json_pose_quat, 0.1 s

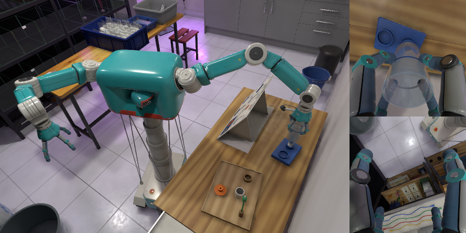R 494 -189 355, 0 0 -100, 0 100 0, 126, tips 0 -73 123, 72 0 123, 0 72 123, -72 0 123. L 35 806 176, 0 0 -100, -82 -58 0, 52, tips 0 32 123, 32 0 122, 0 -33 123, -33 0 123. Base. Camera 930 525 1083, -66 -26 -70, -28 96 -10
{"right": {"position": [0.494, -0.189, 0.355], "rotation": [0.001, 0.000, -1.000, 0.000], "gripper": 0.126, "thumb": [0.000, -0.073, 0.123], "index": [0.072, 0.000, 0.123], "middle": [0.000, 0.072, 0.123], "ring": [-0.072, 0.000, 0.123]}, "left": {"position": [0.035, 0.806, 0.176], "rotation": [0.000, -0.888, 0.459, -0.001], "gripper": 0.052, "thumb": [0.000, 0.032, 0.123], "index": [0.032, 0.000, 0.122], "middle": [0.000, -0.033, 0.123], "ring": [-0.033, 0.000, 0.123]}, "base": [0.000, 0.000, 0.000]}

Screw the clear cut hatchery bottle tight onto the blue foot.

{"left": {"position": [0.035, 0.807, 0.171], "gripper": 0.037, "thumb": [0.000, 0.014, 0.116], "index": [0.007, 0.000, 0.112], "middle": [0.000, -0.007, 0.113], "ring": [-0.006, 0.000, 0.112]}}
